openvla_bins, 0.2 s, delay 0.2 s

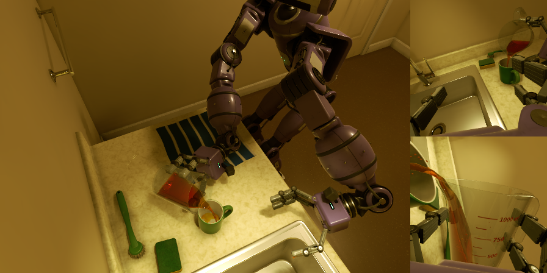R -68 158 861, -59 54 -59, -25 -83 -50, 117. L 202 243 773, -93 36 11, -23 -77 60, 128. Camera 932, 0 -61 -79

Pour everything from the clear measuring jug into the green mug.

129 128 126 131 124 131 214 128 128 128 128 128 128 255
